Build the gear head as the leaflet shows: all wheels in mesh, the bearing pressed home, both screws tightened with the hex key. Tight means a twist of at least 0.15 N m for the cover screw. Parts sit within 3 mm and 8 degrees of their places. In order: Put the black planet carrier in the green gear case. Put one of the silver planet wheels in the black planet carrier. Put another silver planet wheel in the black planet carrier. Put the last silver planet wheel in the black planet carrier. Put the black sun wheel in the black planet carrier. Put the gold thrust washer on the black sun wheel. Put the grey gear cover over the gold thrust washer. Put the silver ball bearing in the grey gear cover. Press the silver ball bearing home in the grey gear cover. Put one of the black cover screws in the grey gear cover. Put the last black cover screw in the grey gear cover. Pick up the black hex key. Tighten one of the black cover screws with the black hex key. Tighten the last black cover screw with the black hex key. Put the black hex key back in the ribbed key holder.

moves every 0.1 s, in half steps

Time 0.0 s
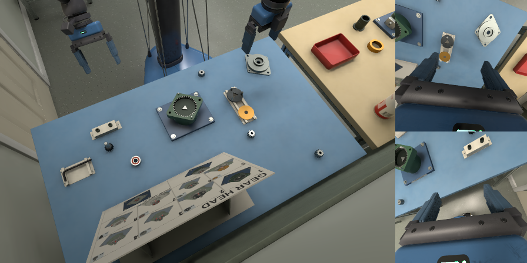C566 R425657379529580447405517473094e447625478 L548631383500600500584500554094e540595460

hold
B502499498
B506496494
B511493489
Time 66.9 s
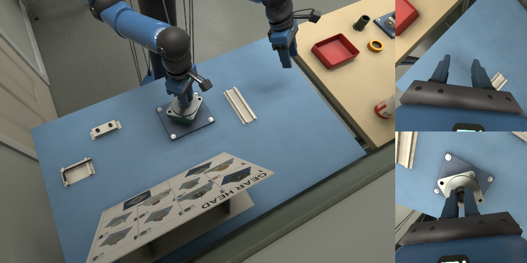C566 R494660349513599493454500411017e434622409 L581652386547585474452500412048e513623466

R500524500
R500526500
hold
R500520500
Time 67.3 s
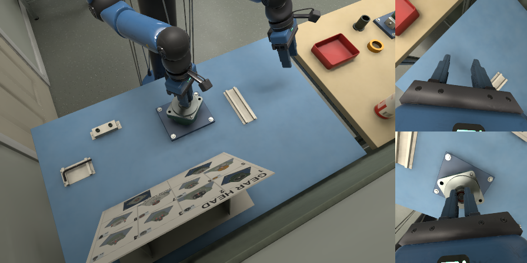C566 R494660349512599493454500411017e434622409 L581652386547585474452500412048e512623466

R500510500
R500500500
R500492500500500500524
R500490500
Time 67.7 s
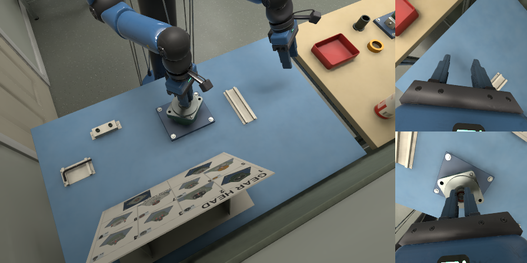C566 R494659349512599494454500411017e434622409 L581652385547585475452500412048e513624466

hold
hold
hold
hold
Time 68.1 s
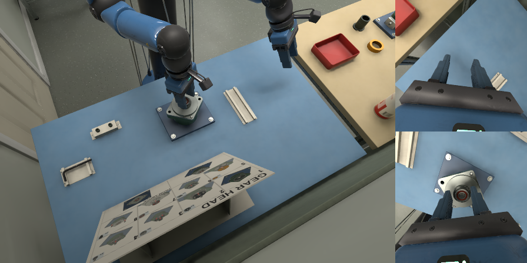C566 R494659349512599493454500411041e434622409 L581652386547585475452500412048e513624466

hold
hold
hold
R499504502
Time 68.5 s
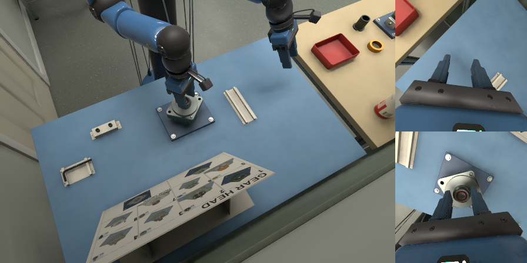C566 R494659349512599493454500411041e434622409 L581652386547585475452500412048e513624466

R500510500
R500510500
R500508500500500500460
hold
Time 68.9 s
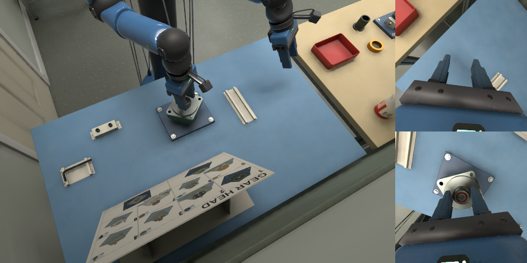C566 R494661349512599493454500411041e433622409 L581652386547585475452500412048e513624466

hold
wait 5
R500498500
R500496500
R500494500
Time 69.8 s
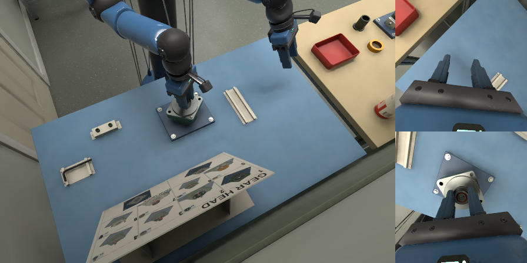C566 R494661349512599494454500411030e433622409 L581652386547585475452500412048e513624466

hold
hold
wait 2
R499502502
R499504502500500500510
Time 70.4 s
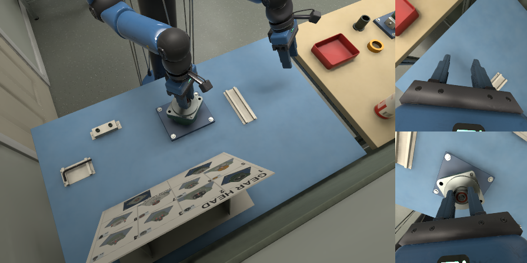C566 R494661349512599493454500411030e433622409 L581652386547585475452500412048e513624466

R500502500500500500506
hold
hold
hold
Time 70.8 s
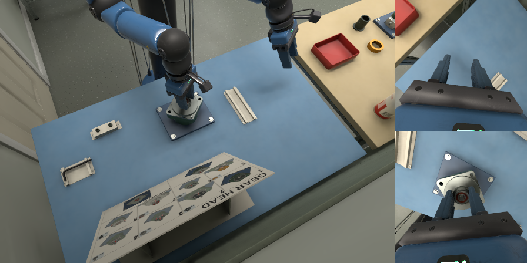C566 R494661349512599493454500411036e433622409 L581652386547585475452500412048e513624466

hold
R499496502
R493480500501500498500
R482464498499502497490
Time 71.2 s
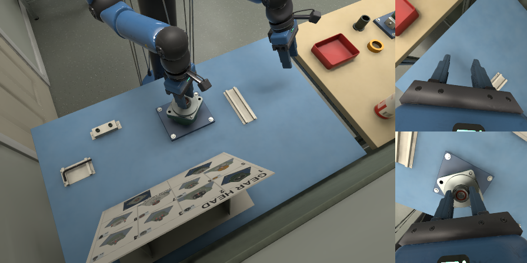C566 R493658349513599494454500411029e433622409 L581652386547585475452500412048e513624466

R455472491496508492500
R426490488493512488500
R411498485491514484500
R405500483490516486500
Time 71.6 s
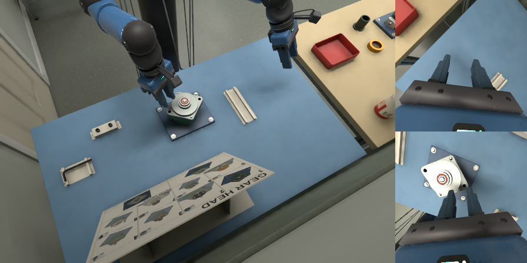C566 R477655346521597487446500416026e424625416 L581652386547585475452500412048e513624466

R405500483490516486500
R408502483489516485500
R408510483487518487500
R408520483487518487500
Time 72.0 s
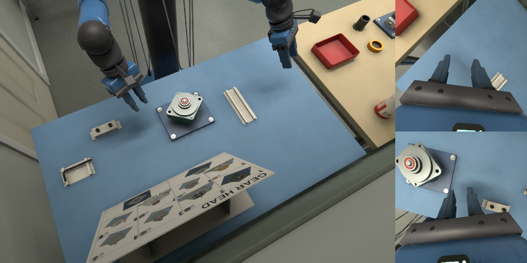C566 R456657343530592475436500423026e416625429 L581652386547585475452500412048e513624466

R410530482487516487500
R413538482487516487500
R419546483486516488500
R425550485487516491500
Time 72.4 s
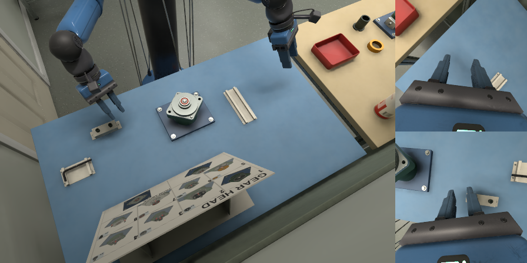C566 R437665339535586463427501432026e417624439 L581652386547585475452500412048e513624466

R440546488488514492500
R458536491492510494500
R479520495497506498500
hold
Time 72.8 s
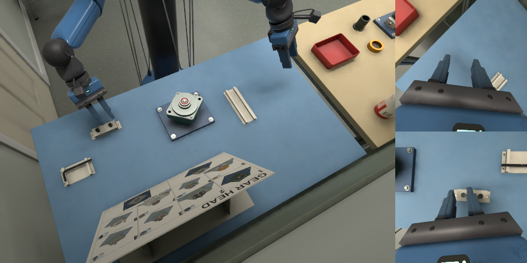C566 R430672337536583457423500436026e420624442 L581652386547585475452500412048e513624466

hold
R500500500
R501504498
R503518492
R506530487
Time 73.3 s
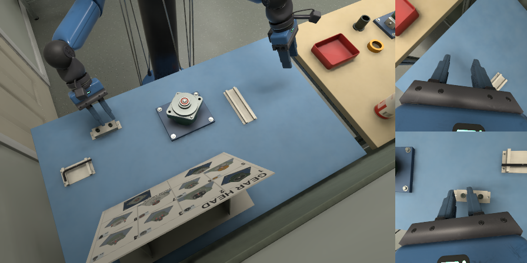C566 R430673337536583457423500437026e419624441 L581652386547585475452500412048e513624466

R506532492
R502528497
R500516500
hold
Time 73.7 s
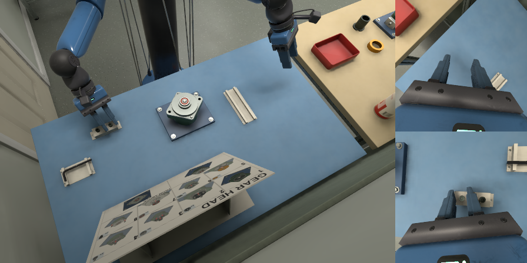C566 R431679335536583457423500436026e419624440 L581652386547585475452500412048e513624466

hold
R500498500500500500474
hold
R500500500
hold
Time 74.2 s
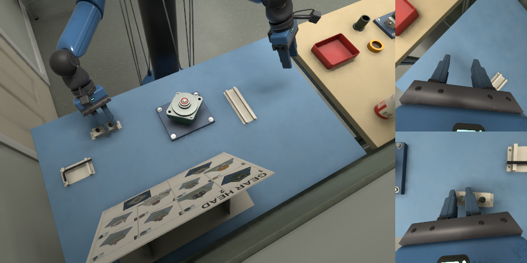C566 R431679336536583457423500436014e419624440 L581652386547585475452500412048e513624466

hold
hold
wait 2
R500474500
R503448499500498500500
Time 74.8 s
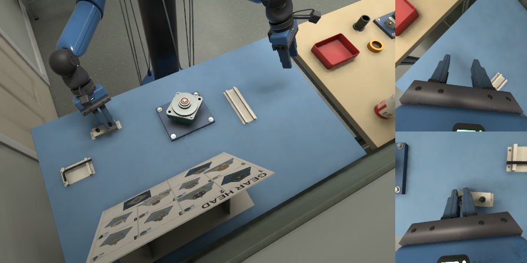C566 R431677336536583457423500437012e419624440 L581652386547585475452500412048e513624466

R515428503500490500500
R527416506500484500500
R536410510500480500500
R547410513501476498500
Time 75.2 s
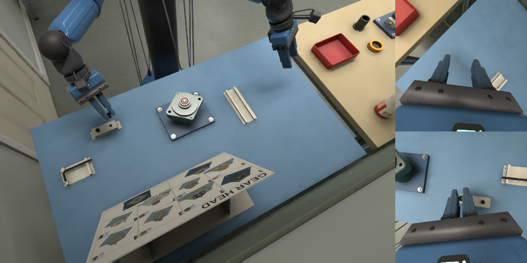C566 R436660337540583460430499429012e418625439 L581652386547585475452500412048e513624466

R565422518501472498500
R585440522500472500500
R598462526500472500500
R604478528501474498500
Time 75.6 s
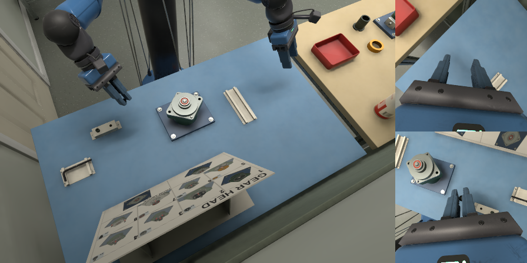C566 R453646341546583469445499416012e416625434 L581652386547585475452500412048e513624466

R606490529499474497500
R608496530499476497500
R606500529501476498500
R606504529501476498500
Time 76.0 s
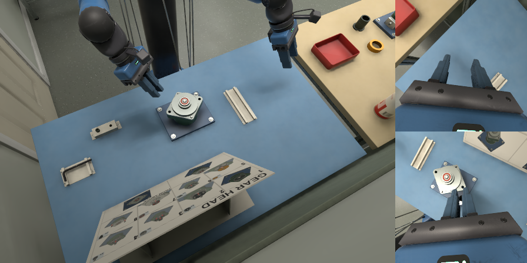C566 R476645348551583478462500408012e416625429 L581652386547585475452500412048e513624466

R607510527501476498500
R604518528501476498500
R596534527501474498500
R581552524501476498500
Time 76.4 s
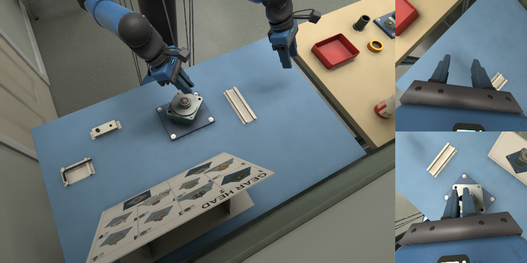C566 R499649354555583489479500402011e421625421 L581652386547585475452500412048e513624466

R556556517499482497500
R532550510498488499500
R514530505
hold
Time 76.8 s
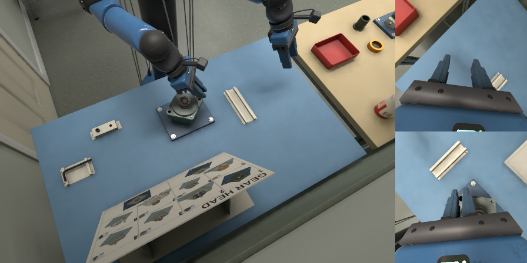C566 R507659356556583494489500401011e423625419 L581652386547585475452500412048e513624466

hold
hold
hold
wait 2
R501500498
